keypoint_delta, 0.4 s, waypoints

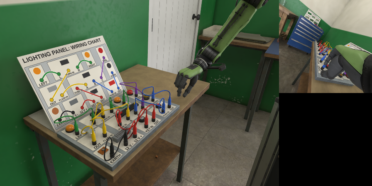R 186 434 815, -32 92 -24, -75 -40 -53, 11, tips 15 28 124, 16 65 126, 7 43 74, -10 40 66. Camera 1332, 0 47 88, 100 -1 0

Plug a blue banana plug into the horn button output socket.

R473502538537488445534498466t499500500i500500500m500500500r500500500
